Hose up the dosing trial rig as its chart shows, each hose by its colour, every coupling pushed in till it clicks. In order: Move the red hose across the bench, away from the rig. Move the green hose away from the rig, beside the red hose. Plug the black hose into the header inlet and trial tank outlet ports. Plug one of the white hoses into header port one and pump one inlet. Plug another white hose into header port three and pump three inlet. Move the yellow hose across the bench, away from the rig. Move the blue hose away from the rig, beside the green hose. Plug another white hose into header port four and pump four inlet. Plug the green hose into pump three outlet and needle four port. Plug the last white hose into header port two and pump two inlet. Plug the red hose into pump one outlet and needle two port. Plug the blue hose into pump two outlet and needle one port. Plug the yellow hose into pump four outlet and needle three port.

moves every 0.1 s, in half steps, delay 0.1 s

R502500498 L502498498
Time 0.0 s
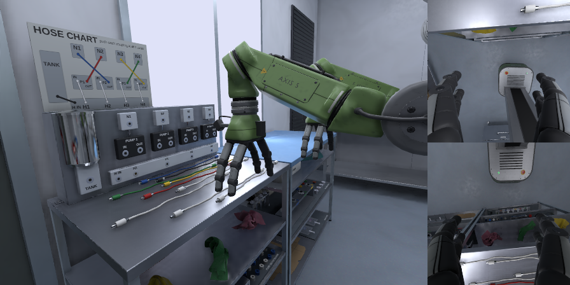C510 R584544426500600500429500430126t518426647i518574647m482574647r482426647e645509388 L514544368500600500571500570126t518574647i518426647m482426647r482574647e570508322

hold
hold
R502498500
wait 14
R502500500500502500500 L502500502500502500500t500499500i500501500m500501500r500499500
R504500512500512500500t500506500i500494500m500494500r500506500 L502502512500512500500t500494500i500506500m500506500r500494500
R508504530500524500500t500512500i500489500m500489500r500511500 L502504522500524500500t500488500i500512500m500512500r500488500
R512508558500544500500t500511500i500489500m500489500r500511500 L504508536500544500500t500489500i500512500m500512500r500488500
R519512584500562500500t500509499i500489499m500489499r500510499 L504512548500562500500t500491500i500511500m500511500r500489500
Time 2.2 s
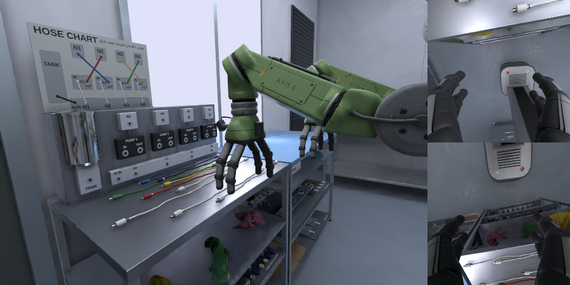C510 R585545431500600500420500440114t518435647i518565647m482565647r482435647e644510389 L514545371500600500580500560114t518565647i518435647m482435647r482565647e569509324

R523516600502570500500t500506500i500489500m500489500r500511500 L506516560502568500500t500494500i500511500m500511500r500489500
R523518606502570500500t500505500i500489500m500489500r500511500 L506516566502568500500t500495500i500511500m500511500r500489500e480510532
R523518608502570500500t500505500i500488500m500488500r500512500e470504554 L506516566502572500500t500495500i500511500m500511500r500489500e482500534
R523516606502574500500t500507500i500489498m500489498r500511498e476494556 L508514566502574500500t500493499i500511497m500511497r500489497e484496534
R523514596502578500500t500508500i500489494m500489494r500511494e480492554 L508514560502578502500t500492500i500511493m500511493r500489493e484496534
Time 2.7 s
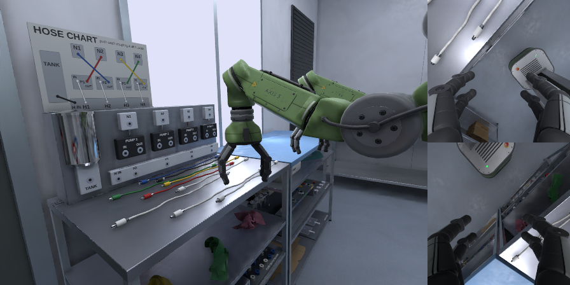C510 R590550459501600499400501501088t518445647i518549647m482549647r482451647e635513400 L515550389500600499600500498088t518555647i518451647m482451647r482549647e563511332

R519512582502582500500t500508500i500488487m500488487r500512488e484496550 L506512550502580502500t500491500i500512488m500512488r500488488e488496530
R514508560504580500500t500509498i500488486m500488486r500513486e492498526 L504508536502580500500t500491498i500512487m500512487r500488487e490500522
R508504538504574500500t500509495i500489490m500489490r500511490e498496512 L502504524502574500500t500491494i500511490m500511490r500489490e492502516
R504500520504556500500t500509491i500496495m500496495r500505495 L502502510502556500500t500491491i500505495m500505495r500495495e496498508
R504500510502536500500t500510487i500497498m500497498r500502498e496514512 L502500504502536500500t500490487i500503498m500503498r500497498e498496502
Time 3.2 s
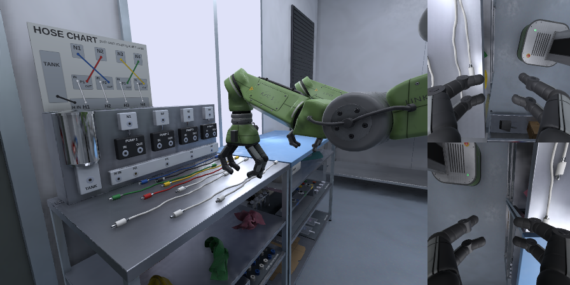C510 R594553477500600499425501567055t518459643i518530631m482530631r482470632e632510412 L516552400500600500575500433054t518540643i518470631m482470631r482530631e560510339

R502500502502518502500t500511489i500497500m500497500r500503500 L502500500502516500500t500489490i500503500m500503500r500497500
Rt500509493i500497500m500497500r500503500 L500498500500504500500t500491493i500503500m500503500r500497500
Rt500505500i500497499m500497499r500504499 Lt500496501i500504499m500504499r500496499
R500498498t500504502i500487495m500487495r500514495 Lt500497501i500514494m500514494r500486494
Rt500497500i500499500m500499500r500501500 Lt500503499i500501500m500501500r500499500
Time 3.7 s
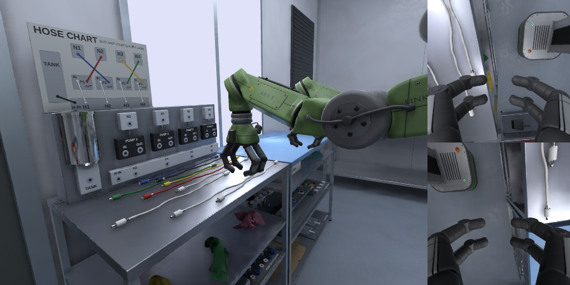C510 R595553478500600500434500575038t518472632i518526630m482526630r482474630e631512413 L516552401500600500566500425037t518528633i518475630m482475630r482525630e560510340

Rt500501498r500497501 Lt500498497
L502498496t500499498i500493503m500493503r500507503
R502496496i500503501m500503501 L502498494
Rr500499500
hold
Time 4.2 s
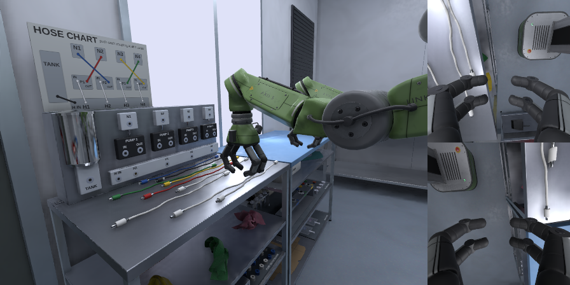C510 R594552478500600500434500575036t518473631i518525630m482525630r482474630e631512413 L517553400500600500567500425036t518526630i518475630m482475630r482525630e560510340

hold
hold
B505501501
B513504503
B523506505
B531508507
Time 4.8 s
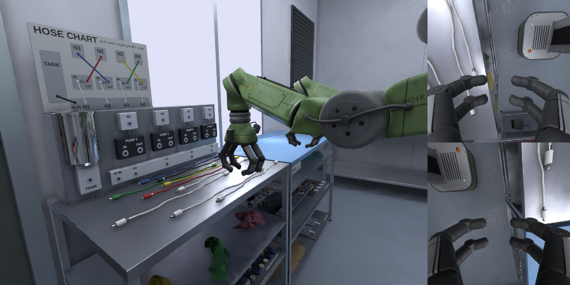C510 R592552479499600500433499575036t518474631i518526630m482526630r482474630e629512414 L514552401500600500567501426036t518526630i518474630m482474630r482526631e558510341

B539510508
B545513510
B550514511
B552514511
B553514511
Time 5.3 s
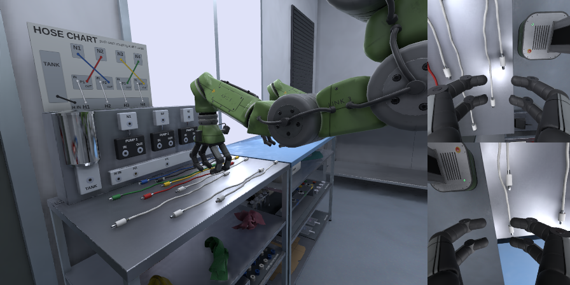C510 R564553490500600500431500572036t518474631i518526630m482526630r482474630e607512426 L490552410500600500570500428036t518526630i518474630m482474630r482526631e538510350

B553515512
B551514511
B546513510
B541511509
R506496496500500500500 B535509508
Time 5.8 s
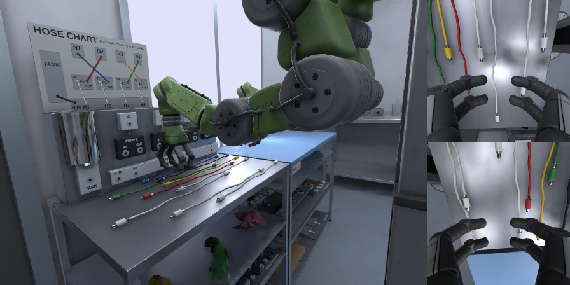C510 R533553501500600500428500569036t518474631i518526630m482526630r482474630e578512439 L462553418500600500573500431036t518526630i518474630m482474630r482526631e513510360

B526507506
B517505504
B508502502
hold
R504498498
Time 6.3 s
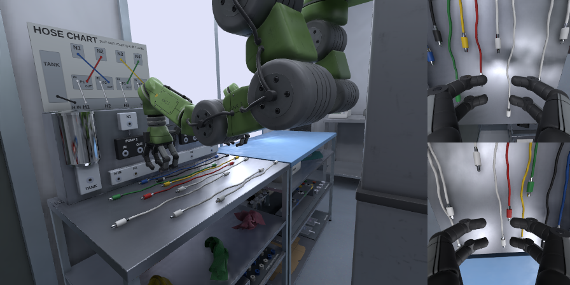C510 R521553505500600500427500568036t518474631i518526630m482526630r482474630e565512444 L451553420500600500574500432036t518526630i518474630m482474630r482526631e501510364

hold
hold
hold
hold
hold
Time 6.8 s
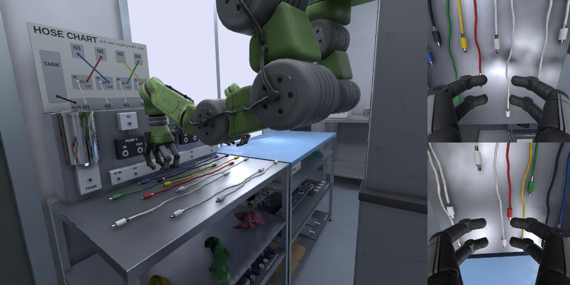C510 R522553505500600500427500568036t518474631i518526630m482526630r482474630e565512445 L452553421500600500574500432036t518526630i518474630m482474630r482526631e501510364

hold
R500506500 L498506502
R496518504 L490518510
R490536510502500498500 L480536518498500502500
R484550514 L472548526
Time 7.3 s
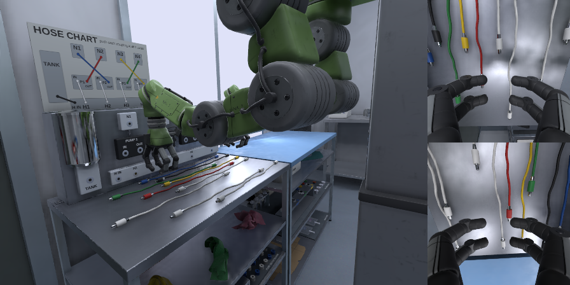C510 R521554506500600500427500568036t518474631i518526630m482526630r482474630e564513445 L451554421500600500574500432036t518526630i518474630m482474631r482526631e500511366

R482554516 L468556530
R484550516502500500500 L470552528500500502500
R490538510 L478538520
R496522504504500500500 L488524512500502504500
R500508500 L496510504
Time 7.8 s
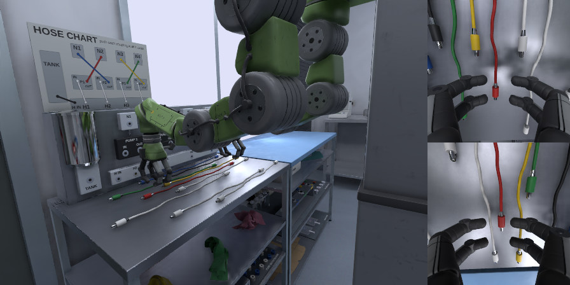C510 R517569510502600501427501568036t518474631i518526630m482526630r482474630e561519448 L443568429499600498574499432036t518526630i518474631m482474631r482526631e494515372

L500502498
hold
hold
R500500500
hold
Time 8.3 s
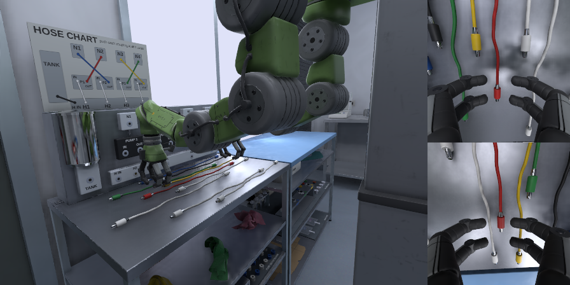C510 R517569510502600502427500568036t518474631i518526630m482526630r482474630e561520448 L442569430498600498573500432036t518526630i518474631m482474631r482526631e494516373

R502502500t500506500i500495500m500495500r500505500 L502502498t500493500i500505500m500505500r500495500
R502510500 L502510500
R500518502i500495500m500495500r500505500 L502520500500498500500i500505500m500505500r500495500
R500526506t500502500i500495500m500495500r500505500 L502528500i500505500m500505500r500495500
R502530506500500500500t500502500i500496500m500496500r500505500 L502530500t500499500i500504500m500504500r500496500
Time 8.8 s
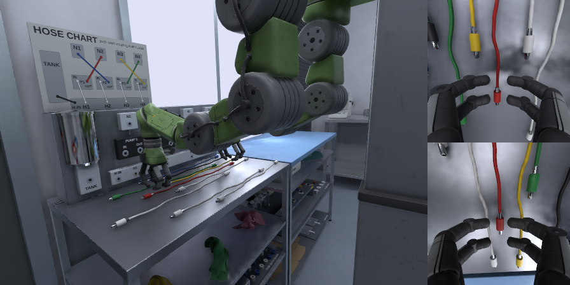C510 R517572511502600502427500568026t518479631i518521630m482521630r482478630e561521448 L442572430498600498574500432025t518520630i518479630m482479630r482521630e494516373

R502528502t500502500 L502528500t500499500
R500522498t500503500i500498500r500502500 L502522498502500500500t500502500i500501500m500501500r500499500
R500514498t500501499i500497499m500497499r500503499 L502516496t500499499i500504498m500504498r500496498
R502508498t500501500i500499500m500499500r500500501 L502510498t500499500i500501500m500501500r500499500
R502506498t500501499i500498499m500498499r500502499 Li500502500m500502500r500498500
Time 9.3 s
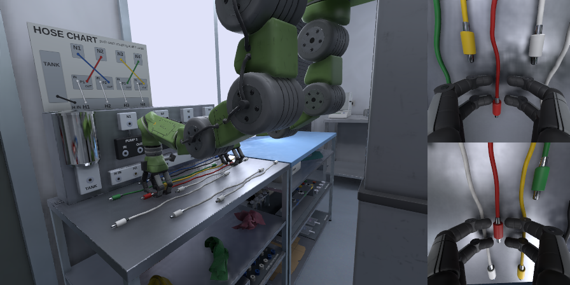C510 R517578512502600501427500568018t518482630i518516630m482517630r482484630e561523449 L443579430498600498574500433019t518519630i518484630m482484630r482516630e494519373

Rt500503499i500495498m500495498r500506498 Lt500497499i500504498m500504498r500496498
Rt500505499i500492497m500492497r500508497 Lt500499501i500499501m500499501r500501501
Rt500505499i500492497m500492497r500508497 L500500500t500495501i500504501m500504501r500496501
Rt500504499m500494498r500506498
Rt500505499i500493498m500496499r500505499 Lt500496500m500505500r500495500
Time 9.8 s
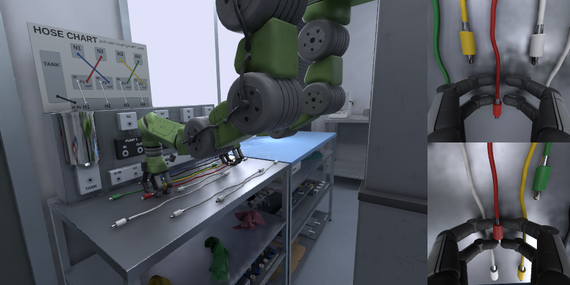C510 R517579512502600502427500568011t518485629i518512629m482510628r482490628e561523449 L442579430498600498574500432013t518515630i518486630m482486631r482514631e494519373

Rm500496499r500505499 Lt500496500i500505500m500505500r500495500
Rt500505499i500493497m500495498r500506498 Li500505500m500505500r500495500
Rt500506499i500492497 Lt500497500i500505500m500499500r500500499
Rm500494498r500506498 Lt500496500i500505500m500499499r500501499
Li500505500
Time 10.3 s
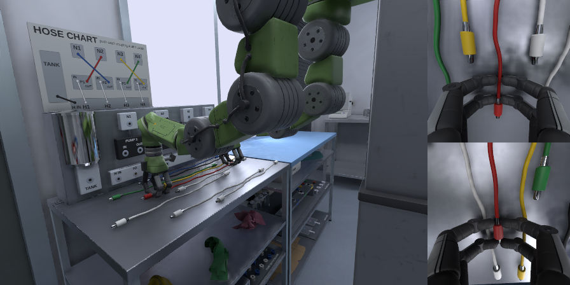C510 R517579512502600502427500568009t518486629i518512629m482510628r482491628e561523449 L442579430498600499574500433003t518511631i518491631m482489631r482511631e494519373

Lt500495500i500506500
Lt500498499i500504498m500504499r500497499
L502502498t500496497i500507495m500507497r500493497
R502500498 L502498498t500494495i500511493m500510495r500490495
R504490498 L504486498
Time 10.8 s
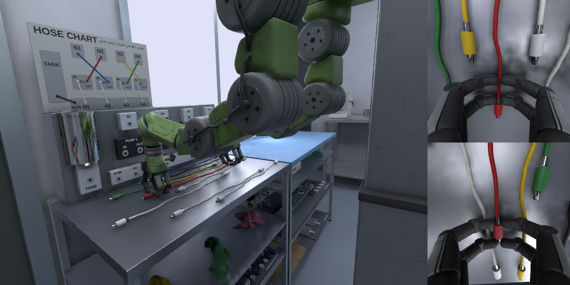C510 R517578512502600502427500568009t518487630i518512630m482509629r482491629e561523449 L443579430498600499574500433001t518509631i518492631m482490630r482510630e494519373

R516468496t500506498i500491496m500493497r500507497 L516464496t500495496i500509494m500507496r500492496
R532450492 L532448492t500497498i500506497m500505498r500495498
R554450486 L558450484m500504498r500496498
R576464482500498500500 L582464477500498500500t500496498m500505498r500495498e544504468
R590482481 L598484475498496500500t500495497i500507496m500506497r500494497
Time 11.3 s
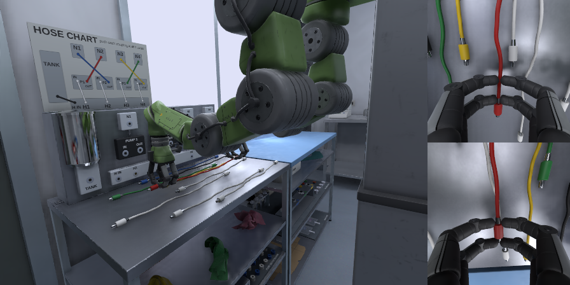C510 R525569510501600502426499568009t518487630i518512631m482509630r482491629e565522446 L452569428498600499574501433001t518510631i518492631m482490630r482510630e499517369

R594498481498496498500 L604498475i500508495m500507496r500493496
R592506481 L602506475500496498500t500494497i500509495m500508496r500492496
R586512483500498498500 L592512477t500493496i500510494m500509495r500491495
R570524486500498498500 L574524482
R548532490 L554534486
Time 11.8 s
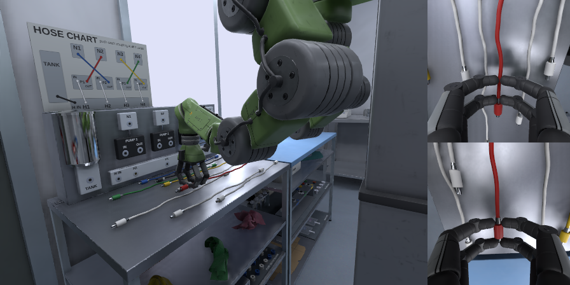C510 R549570506501600502425499566009t518487630i518512631m482509630r482491629e576523435 L478570422497600499576501435001t518509631i518492631m482491630r482510630e513519356

R528536494 L532538492498498498500t500495497i500509495m500507496r500493496
R514534496e506508490 L514534496t500496498i500506497m500505498r500495498
R506524498e502504494 L506524496t500497498i500505497m500504498r500496498
R504512498e502502498 L502512498
Re500502498
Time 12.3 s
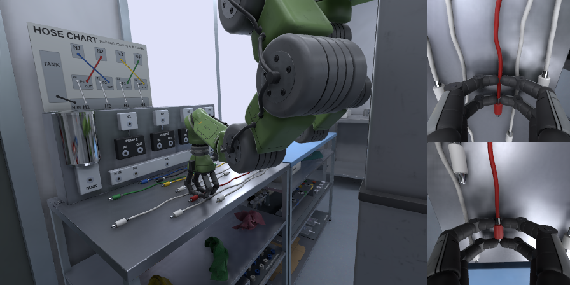C510 R555578505502600502424500565009t518487630i518512631m482509629r482491629e578526432 L483578421498600498576500435002t518510631i518492631m482490631r482510631e516522352

L502500498
hold
hold
hold
hold
L500500500
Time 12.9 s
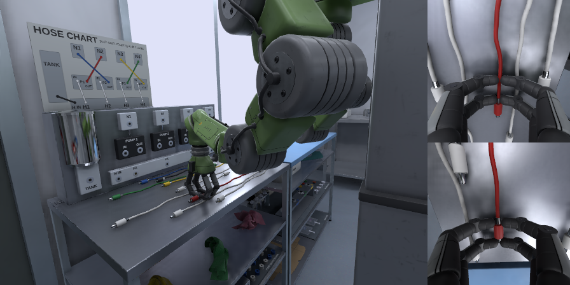C510 R555578505502600502424500565009t518487630i518512631m482509629r482491629e578526431 L484579420498600498576500435002t518510631i518492631m482490631r482510631e516522352

hold
hold
hold
Rt500503499i500495498m500497499r500503499 Lt500498498i500504497m500503498r500497498
Rt500499500i500499500m500499500r500501500 Lt500502499i500498498m500498499r500502499
Ri500501500m500501500r500499500 Lt500507499i500492499m500493500r500506500
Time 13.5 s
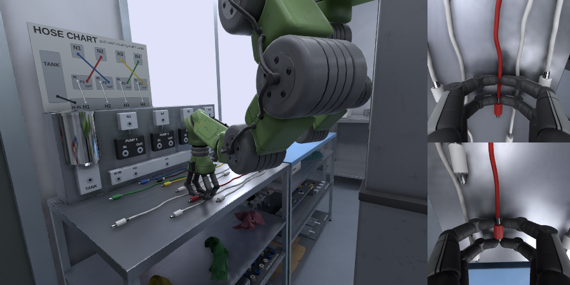C510 R555578505502600502424500565009t518487630i518512631m482509629r482491629e578526431 L483579421498600498576500435002t518510631i518492631m482490630r482510630e516522352

Rt500498500i500502500m500502500r500498500 Lt500508500i500491500m500492501r500507501
Rt500498500i500502500m500503500r500497500 Li500492501m500493501r500507501
Rt500497500i500503500m500504500r500496500 Lr500504500
Rt500496500i500505500m500507501r500493501 Li500498500m500499500
Rt500498500i500504500
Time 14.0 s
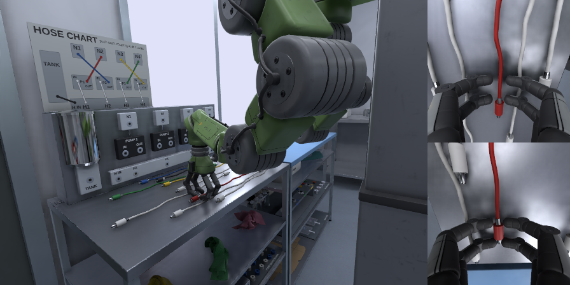C510 R555579505502600502424501566015t518484631i518515631m482512630r482488629e578526431 L483579421498600498576500435019t518518630i518483631m482482631r482518631e516522352

Rt500499500
R500498498
hold
L502498498
R500492498 L500492500
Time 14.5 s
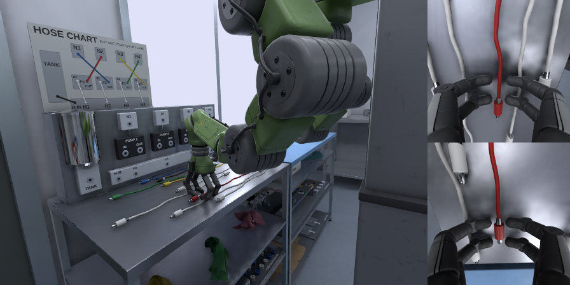C510 R555579505502600502424500566021t518482631i518519631m482518630r482482630e578526431 L484579421498600498576500435020t518518631i518482631m482482631r482518630e516522352

R500484498 L500484500
R496470500i500499500 L496472498
R490456500 L488458498
R470454502498502502500t500495500i500505500m500506500r500494500 L464456506502502498500t500506500i500494500m500494500r500506500
R446462506498504502500t500492500i500508500m500508500r500492500 L436462518502504498500t500508500i500492500m500492500r500508500
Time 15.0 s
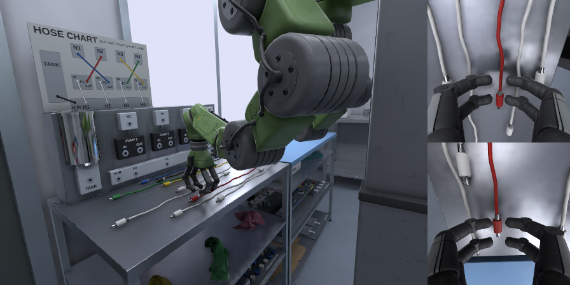C510 R554573505502600502425500566020t518482631i518518631m482518630r482482630e578524432 L482573421498600498576500435021t518518631i518482631m482482631r482518630e515520353

R424468510498504502500 L412470525502504498500
R410474511498504502500 L396476525502504498500t500503500
R404480507498504502500 L388480519502506500500r500501500
R400482499498504502500 L386480513502506502500
R400482495500506502500e474492520 L386482507502504502500e432490546
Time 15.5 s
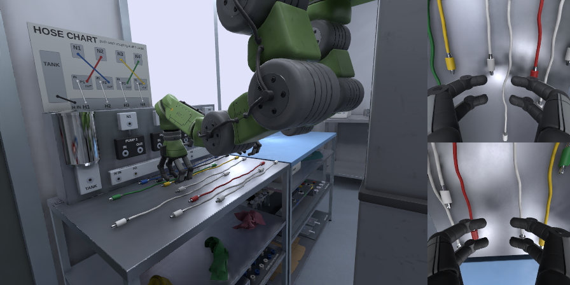C510 R533565508501600500427501568036t518474631i518526631m482526630r482474630e570520442 L458565427501600500573499432036t518526631i518474631m482474631r482526630e503515366

R400484491 L388484503500504502500
R400486491500504500500 L388488503500504502500
R402490493500504502500 L390492507502504502500
R416508495502504502500 L404508507500504504500
R436528496504504500500 L424528506498504506500
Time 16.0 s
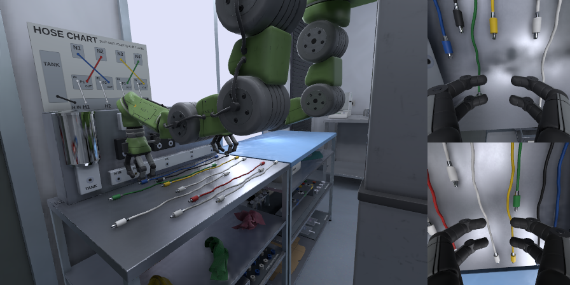C510 R508562506501600499430501571036t518474631i518526631m482526630r482474630e555516450 L430562429501600500571499430036t518526631i518474631m482474631r482526630e483510377

R458534496 L448534504
R478530498502502500500 L472530502500502506500
R494518498 L492518500
R500506498 L500508500
hold
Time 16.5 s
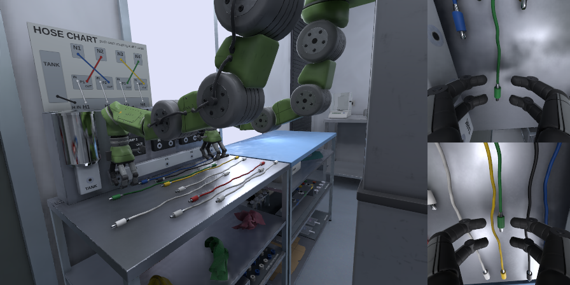C510 R494569506503600501432501573036t518474631i518526631m482526630r482474630e548518452 L414569430499600498569500428036t518526631i518474631m482474631r482526630e475509382

hold
hold
hold
hold
R504500500
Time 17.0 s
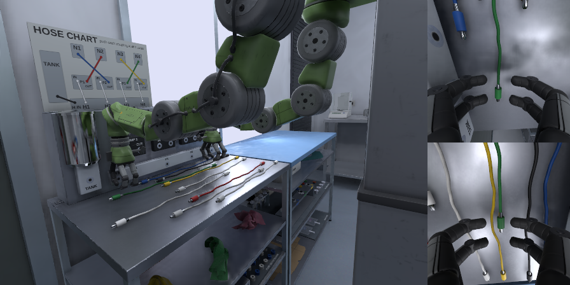C510 R494569506502600501432501573036t518474631i518526631m482526630r482474630e548518452 L414569431498600499569500428036t518526631i518474631m482474631r482526630e475509382

hold
hold
Rt500502500i500499500 L502500498t500498500i500501500m500501500
R502506500t500506500i500495500m500495500r500505500 L504506498t500494500i500505500m500505500r500495500
R502514502 L506514498
R502524504502498500500i500495500m500495500r500505500 L506524500i500505500m500505500r500495500
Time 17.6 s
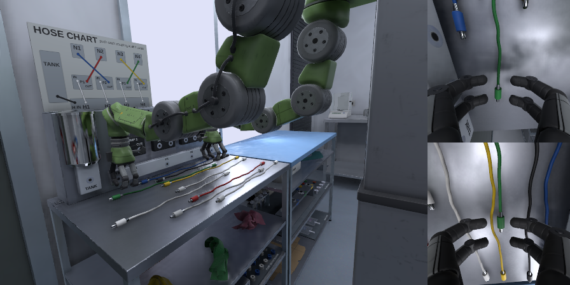C510 R494570506502600501432501573033t518476631i518525631m482525630r482475630e549518452 L414570431498600499569500428033t518524631i518475631m482475631r482525630e475509381

R502530506t500502500i500495500m500495500r500505500 L506530502500498500500t500498500i500505500m500505500r500495500
R502530504i500496500m500495500r500504500 L506530502i500505500m500504500r500495500
R502526502t500502500i500497500 L504526500t500498500i500503500
R502518500t500503500m500498500 L502518498t500499500i500501500r500499500
R502512498t500501499i500496498m500497499r500503499 L502512498t500499499i500504498m500504498r500497499
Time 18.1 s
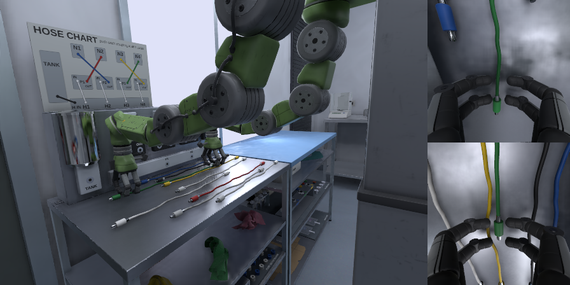C510 R495578508502600502431500573021t518481631i518518631m482517630r482482630e549521453 L415578431498600498570500428021t518519631i518482631m482482631r482518630e475512382

R502510498t500503499i500493497m500494497r500507497 Lt500499500i500501500m500501500r500500501
Rt500504499i500490496m500491496r500509497 L502502500t500499499i500502499m500502499r500498499
Lt500499501i500499501m500499501r500501501
R502506500500500500500t500503500i500494498m500495498r500506498 Lt500498500i500502500m500502500r500497500
Rt500504500i500494498m500497499r500505499 Lt500495501i500504501m500504501r500496501
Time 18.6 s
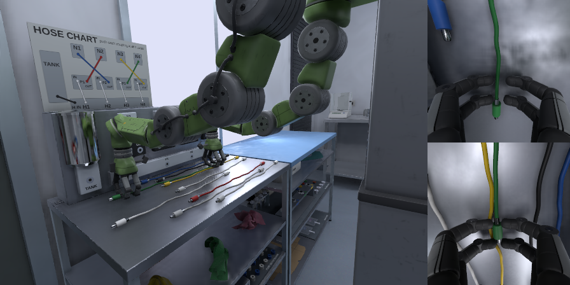C510 R495579508502600502431500573011t518485627i518511628m482509627r482489627e549521453 L415579431498600499570500428017t518518630i518485630m482484630r482516630e475512382

Lm500505500r500495500
Rt500504500i500493497m500496499r500506498 Lt500496501i500504501m500505500r500495500
Rt500505500m500495499r500506498 Lt500496500i500505500m500505500r500495500
Ri500492497 Li500505500m500505500r500495500
Lt500496500i500505500m500500499r500500499
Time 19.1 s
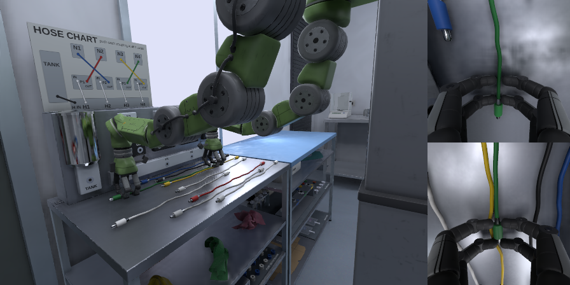C510 R495578508502600502431500572010t518485628i518511629m482509628r482490628e549521453 L415579431498600499570500428007t518512631i518489631m482489631r482511631e475512382

Lt500496500i500505500m500500499r500500499
R502506500 L502500500t500495500i500506500
R504500498 L502494498t500500499i500502499m500502499r500498499
R508488496t500506499i500491496m500494498r500507497 L508484496t500497497i500506496m500506497r500494497
R520466492 L522462488t500494495i500510493m500509495r500490495
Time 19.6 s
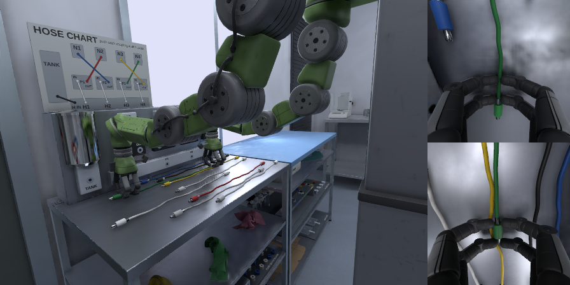C510 R495578508502600501431500572010t518486629i518511630m482509628r482490629e549521453 L415579431498600499570500428002t518509632i518491633m482489631r482511631e475512382

R536448484500498500500t500504499i500492497m500495499r500506498 L544448476500498500500t500493496i500511494m500510495r500489495
R560452472500496500500m500495498 L572454460500496500500i500510494
R578468461500494500500t500505497i500491495r500507496e552502460 L594470449500494500500e570530450
R586484459500492500500t500506497m500494497r500508496 L604486443498492498500
R586496461500492498500 L606498441498492498500
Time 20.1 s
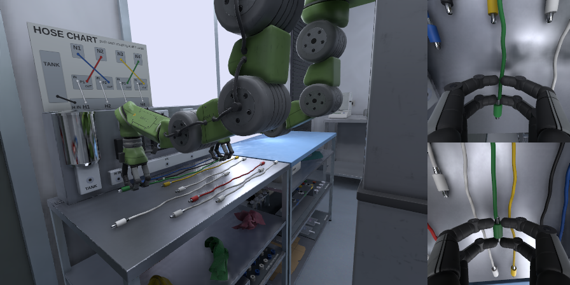C510 R506569502501600502429499571009t518486630i518511631m482509630r482490630e558522446 L430569424497600499572501430001t518509631i518492631m482490630r482509631e488516372

R586506461498492498500m500493496 L606506443498492498500
R580510463498492498500i500490494 L598510447498492498500
R566522468 L582522455498494498500m500510495
R550532474500496498500 L562534466498496498500
R532540484t500504498i500492496m500495498r500506497 L538540478
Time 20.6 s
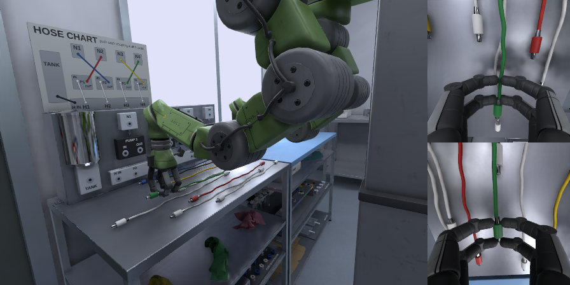C510 R528571493501600502425499566009t518486630i518511631m482509630r482490630e573525432 L456571409497600498576501435001t518509631i518492631m482490630r482509631e509521354

R516538494i500493496m500496498r500505497 L520538488
R508526498 L508526494500500498500
R504512498 L502512498
hold
R502506498i500492496m500495497r500506496 L502500500
